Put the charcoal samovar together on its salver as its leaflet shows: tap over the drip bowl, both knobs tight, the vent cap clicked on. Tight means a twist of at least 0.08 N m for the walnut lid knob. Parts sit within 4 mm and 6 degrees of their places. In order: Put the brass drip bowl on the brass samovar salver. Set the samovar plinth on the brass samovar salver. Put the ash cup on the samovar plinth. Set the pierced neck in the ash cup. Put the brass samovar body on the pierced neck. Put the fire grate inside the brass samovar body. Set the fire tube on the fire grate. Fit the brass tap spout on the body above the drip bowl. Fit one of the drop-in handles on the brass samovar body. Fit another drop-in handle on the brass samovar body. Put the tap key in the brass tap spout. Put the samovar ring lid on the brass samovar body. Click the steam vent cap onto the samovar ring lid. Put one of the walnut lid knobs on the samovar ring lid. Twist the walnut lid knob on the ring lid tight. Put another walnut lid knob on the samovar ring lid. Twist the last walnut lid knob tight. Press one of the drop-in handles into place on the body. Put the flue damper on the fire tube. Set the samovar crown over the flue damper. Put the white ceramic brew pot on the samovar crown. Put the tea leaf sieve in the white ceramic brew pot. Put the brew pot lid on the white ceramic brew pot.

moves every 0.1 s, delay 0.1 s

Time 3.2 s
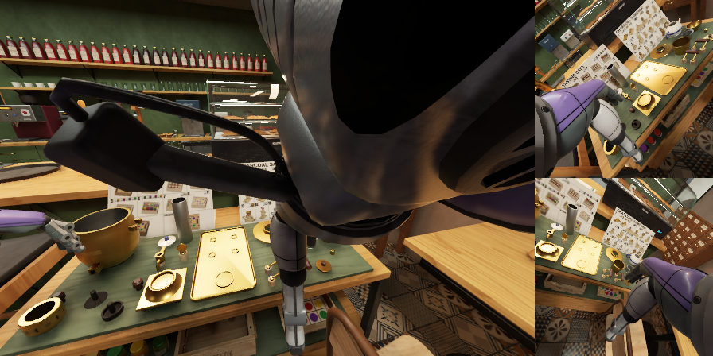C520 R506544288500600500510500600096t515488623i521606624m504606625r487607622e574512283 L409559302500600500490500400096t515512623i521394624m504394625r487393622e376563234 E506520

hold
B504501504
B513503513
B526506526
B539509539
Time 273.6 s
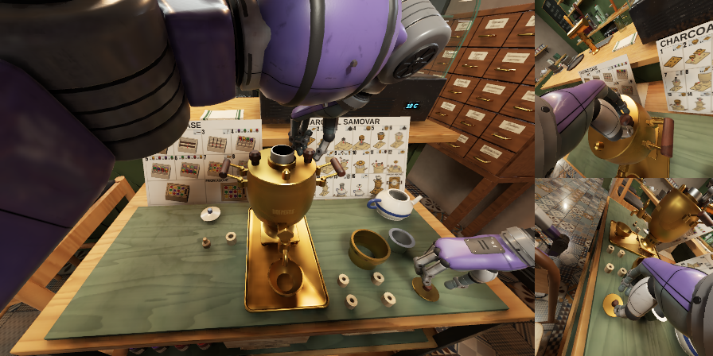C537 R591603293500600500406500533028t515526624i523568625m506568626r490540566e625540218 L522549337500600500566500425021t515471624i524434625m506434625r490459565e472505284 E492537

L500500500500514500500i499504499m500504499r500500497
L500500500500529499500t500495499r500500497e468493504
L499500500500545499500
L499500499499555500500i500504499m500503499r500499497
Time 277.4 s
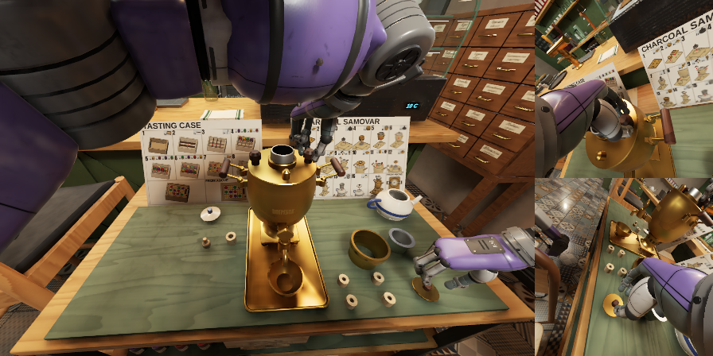C537 R591603293500600500406500533028t515526624i523568625m506568626r490540566e625540218 L522549337500600500545500411020t515470624i524435625m507435625r490460564e463503285 E492537

L499499500500535499500r500500497e464499503
L499500500500546499500i500504499
L499500500500552499500t500491498i500505499r500499497
L499499500500554500500r500499497
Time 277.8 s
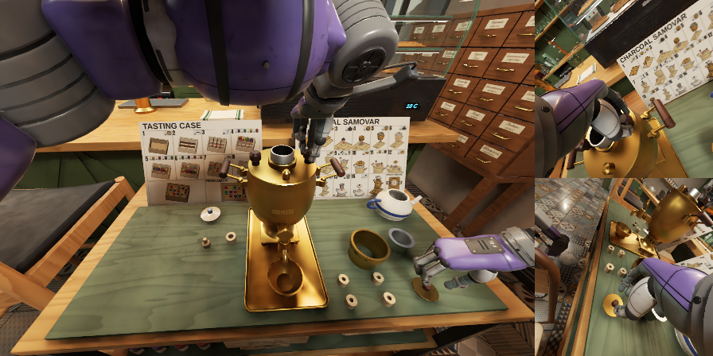C537 R591603293500600500406500533028t515526624i523568625m506568626r490540566e625540218 L522549337500600500494500400020t516470624i524435625m507436625r490459560e447506287 E492537

L499499500500554500500e468525504
L499500501499554499500r500499497
L499500502499547499500
L499500503500539499500
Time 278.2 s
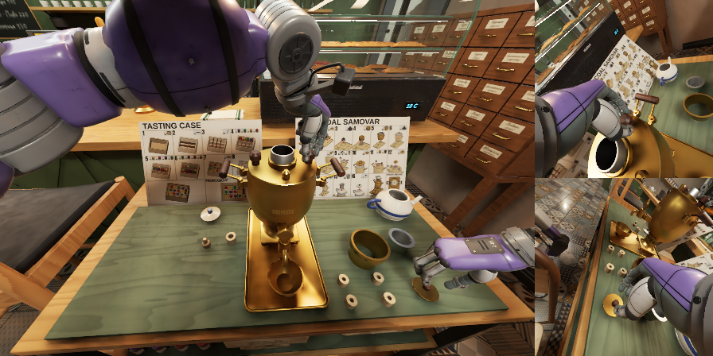C537 R591603293500600500406500533028t515526624i523568625m506568626r490540566e625540218 L522549337499600500427499432019t517470624i524435625m507436624r490458557e438516289 E492537

L500500502500525499500e504511503
Lt497491498m500502500r500499500
L500500500500503500500t498493498i499505499m500500501
Lt498494498i499504499
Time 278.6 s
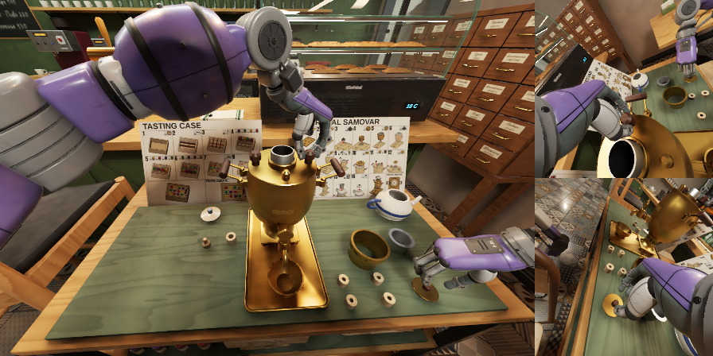C537 R591604293500600500406500533028t515526624i523568625m506568626r490540566e625540218 L522549338500600500410500456019t515470624i524435625m507438624r490457556e439519290 E492537

Lt500493498i499505499
Lt500492497i499506498m500502499
Lt501492498
Lt501490498i499507498m500503499
Lt501491499
Lt500496499i500503500m500501500
Lt500500499i500499500m500499500
Lt500501499i500499500m500499500
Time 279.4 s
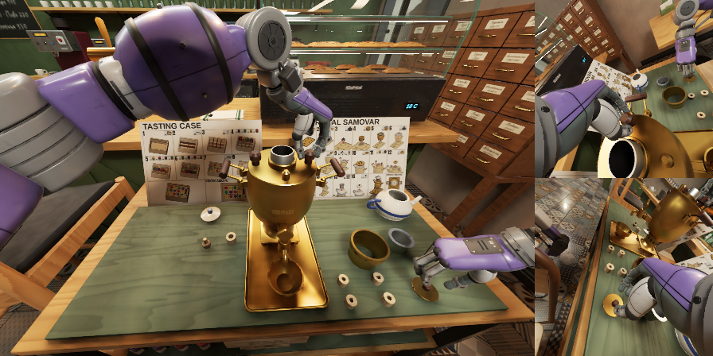C537 R591604293500600500406500533028t515526624i523568625m506568626r490540566e625540218 L522549338500600500410500456020t514470624i524434626m507437625r490457556e439519290 E492537

Lt500502500i500498500m500498500
Lt500502500i500498500m500497500
Lt500504500i500496500m500496500
Li500498500m500495500r500501502
Lt501503500m500496500r500501505
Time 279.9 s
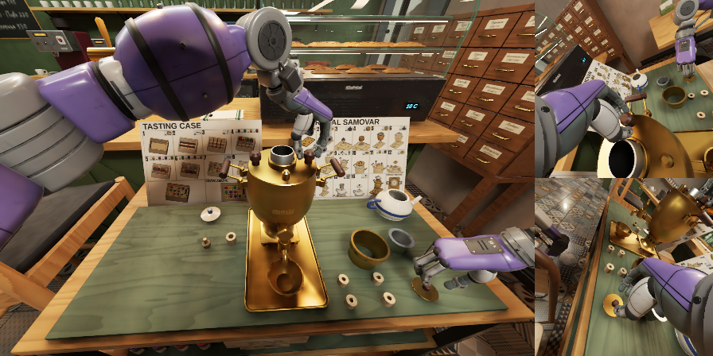C537 R591604293500600500406500533028t515526624i523568625m506568626r490540566e625540218 L522549338500600500410500456027t514474624i524430625m507433625r490457556e439519290 E492537

Lt501502501m500497500r500501505
Lt501502501r500501505
Lt500502501
L500500500r500501501
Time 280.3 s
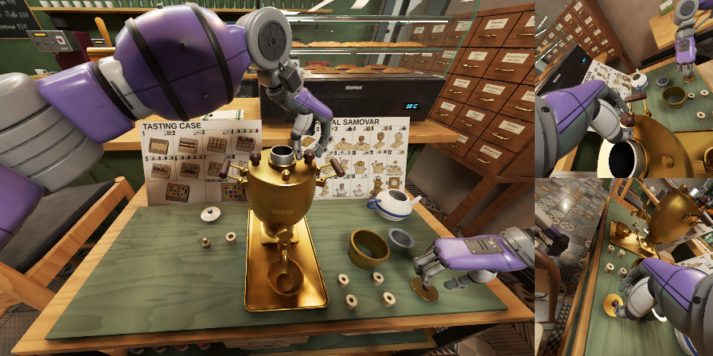C537 R591604293500600500406500533028t515526624i523568625m506568626r490540566e625540218 L522549338500600500410500456031t515476624i524430625m507430625r490458562e439519290 E492537

hold
Lt500502500
L500500500
hold
Lt499502500
L500493500
L500484500
L500476500t500501500
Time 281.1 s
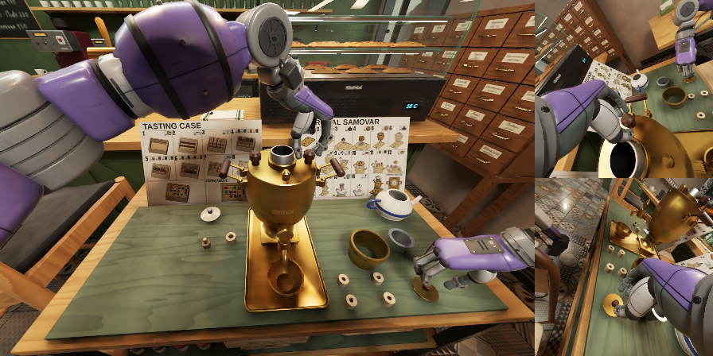C537 R591604293500600500406500533028t515526624i523568625m506568626r490540566e625540218 L522546338500600500410500456033t515478624i524430625m507430625r490459562e440518290 E492537

L499473500t500499500i500499500r500500502
L491473499500502500500r500501503
L478475499500505500500
L463482499500509500500
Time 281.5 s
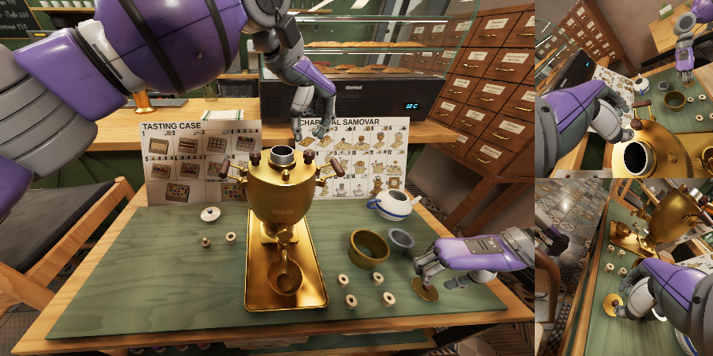C537 R591604293500600500406500533028t515526624i523568625m506568626r490540566e625540218 L518535337500600500409500459032t515477624i524429625m507430625r490460565e439514289 E492537

L452490498500512500500r500500501e469502493
L446495497500514500500e466506492
L445496497499514500500e470507492
L444500497499515501500e473509492
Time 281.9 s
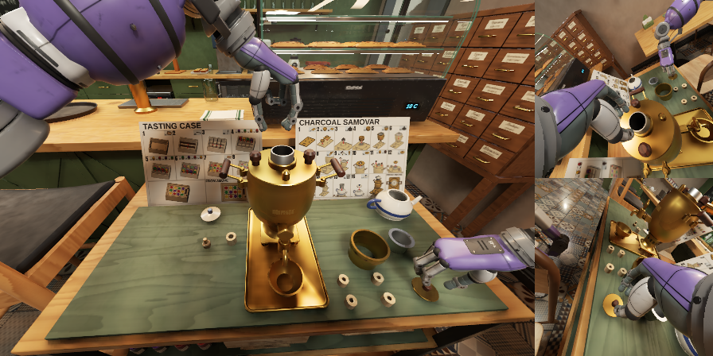C537 R591604293500600500406500533028t515526624i523568625m506568626r490540566e625540218 L497532336501600500403501477032t515477624i524429625m507430625r490460566e426516286 E492537

L446506498499514501500e475509491
L453519498500512500500
L463532498500509500500
L477536499499506501500
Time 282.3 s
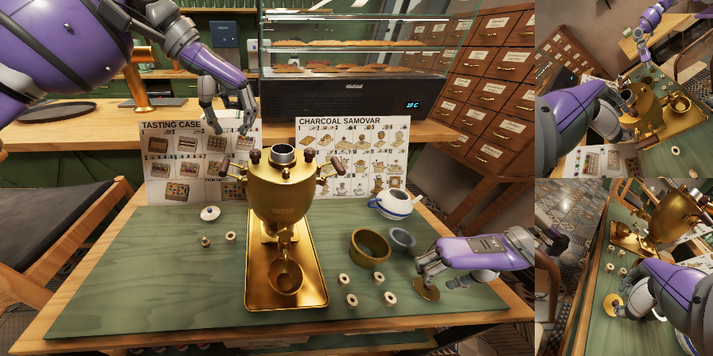C537 R591602293500600500406500533028t515526624i523568625m506568626r490540566e625540218 L478538335501600501400501494032t515477624i524429625m507430625r490460566e416521282 E492537

L489533500499503501500
L498520500
hold
L500501500
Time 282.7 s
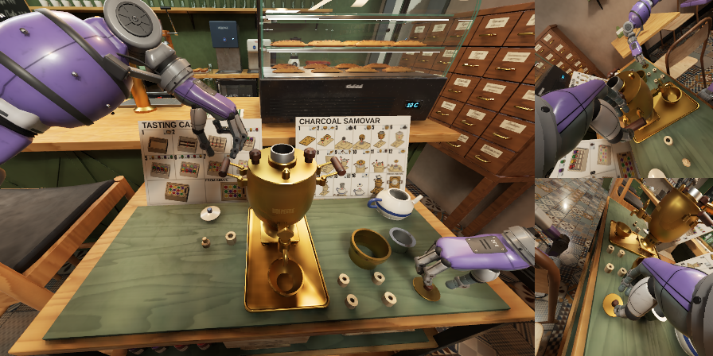C537 R591602293500600500406500533028t515526624i523568625m506568626r490540566e625540218 L475547335500600500400500496032t515477624i524429625m507430625r490460566e413527281 E492537

hold
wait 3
L500509500
L500518500500501500500
L499522500
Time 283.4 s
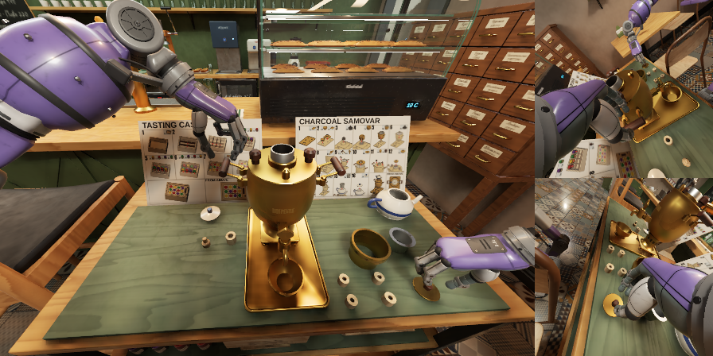C537 R591602293500600500406500533028t515526624i523568625m506568626r490540566e625540218 L475551335500600500400500497032t515477624i524429625m507430625r490460566e412529281 E492537

L499519500e496507498
L500512500
L500505500
hold
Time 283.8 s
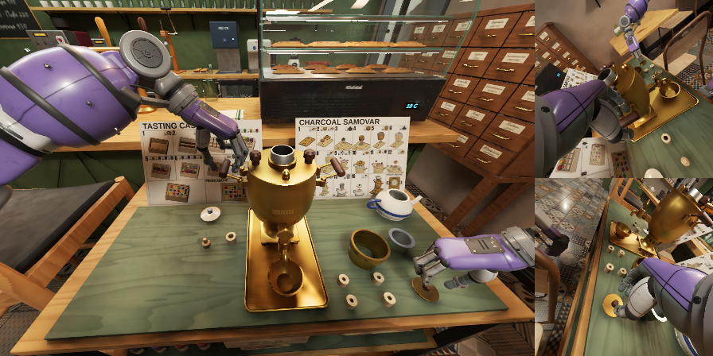C537 R591603293500600500406500533028t515526624i523568625m506568626r490540566e625540218 L474557335500600500400500497032t515477624i524429625m507430625r490460566e411532281 E492537

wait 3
Lt500497500i500503500m500502500
Lt500495500i500505500m500504500
Li500505500m500504500
Lt500496500i500506500m500504500
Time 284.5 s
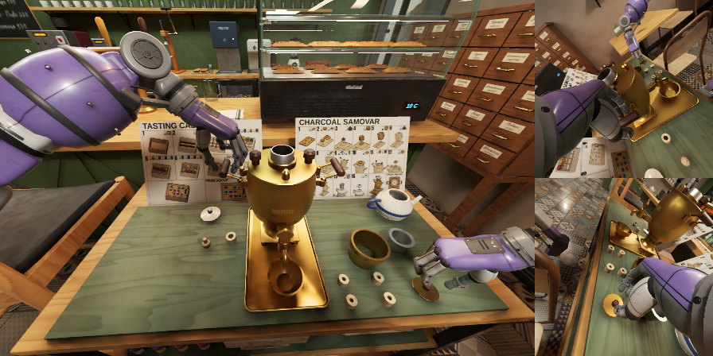C537 R591603293500600500406500533028t515526624i523568625m506568626r490540566e625540218 L474557335500600500400500497025t515473624i524433626m507433625r490460566e411532281 E492537

Lt500496500i500506500m500504500
Lt500496500i500506500m500504500
Lt500496500i500506500m500504500
Lt500496500i500501499m500504500
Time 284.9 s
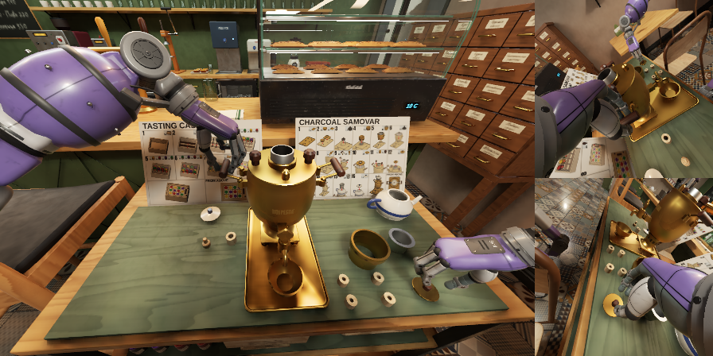C537 R591603293500600500406500533028t515526624i523568625m506568626r490540566e625540218 L474557335500600500400500497016t515469624i524438626m507437625r490460566e411532281 E492537

Lt500501500m500505500
Lt500495498i499505498m500501499
Lt501488496i498510498m499504498r500499498
L500500499500499500500t502480493i498512497m499507496r500500497
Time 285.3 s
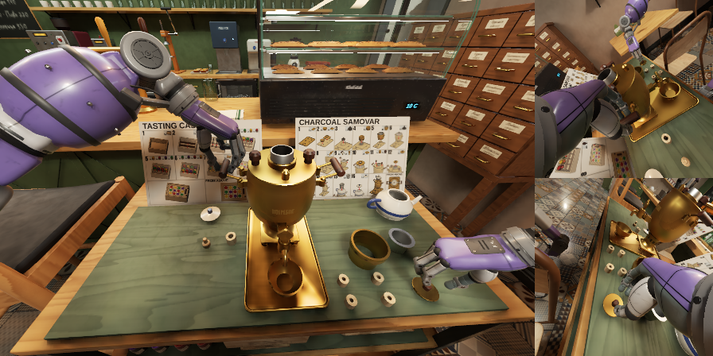C537 R591603293500600500406500533028t515526624i523568625m506568626r490540566e625540218 L474557335500600500400500497014t515468624i524439625m507438625r490460566e411532281 E492537

Lt502480493i498513496m499509496
L500500498500498500500r500500497
L500500498500498500500r500500497
L500500497500498500500
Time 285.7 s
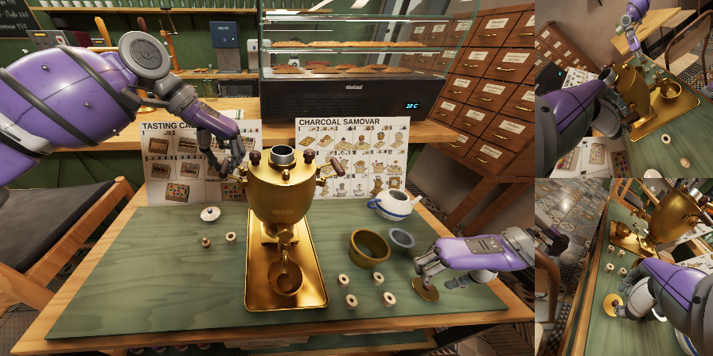C537 R591603293500600500406500533028t515526624i523568625m506568626r490540566e625540218 L475557335500600500400500495012t515467624i524440626m506439625r490460562e410532280 E492537

Lr500499497
L500500498500499500500
L500500499
Lr500499497
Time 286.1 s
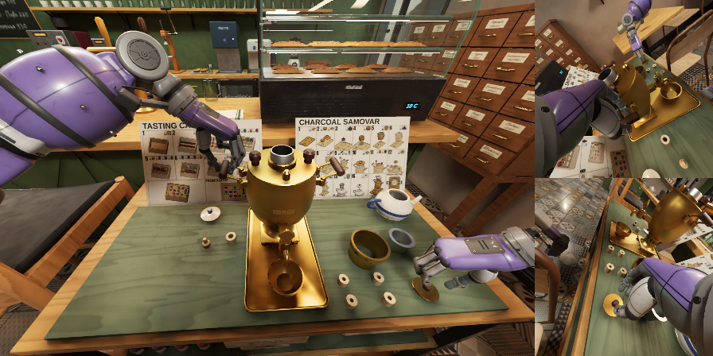C537 R591603293500600500406500533028t515526624i523568625m506568626r490540566e625540218 L475557334500600500400500493012t514467624i524440626m506439625r490459559e410532280 E492537

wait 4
Lt501490497i499506498m500504498
Lt500499500i500501500m500501500
Lt500501500i500499500m500499500
Lt500501500i500498500m500498500
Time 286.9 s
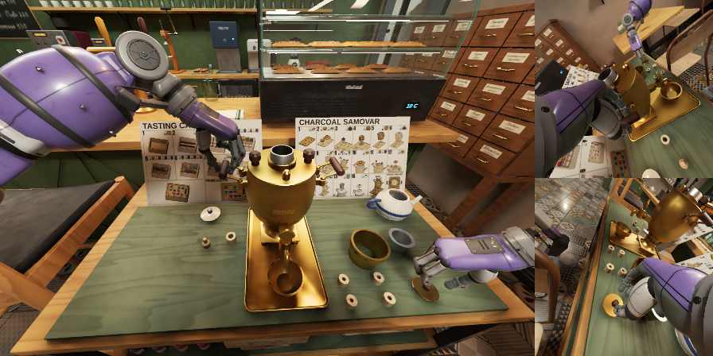C537 R591603293500600500406500533028t515526624i523568625m506568626r490540566e625540218 L475557334500600500400500493016t514469624i524439626m506438625r490458556e410532280 E492537

Lt500502500i500498500m500498500
Lt500502500i500497500m500497500
Lt501507500i500492500m500493500r500501504
Lt501505500m500494500r500501505
Lt501504500r500500506
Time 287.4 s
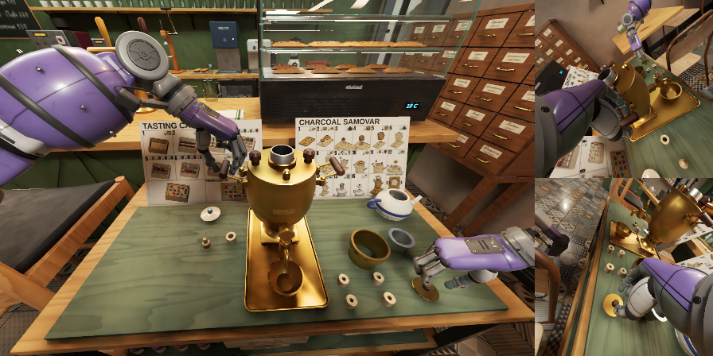C537 R591603293500600500406500533028t515526624i523568625m506568626r490540566e625540218 L475557334500600500400500493028t515475624i524432626m506432625r490459559e410532280 E492537

Li499498499r500501506
hold
Lr500501503
R500504500 L500495500
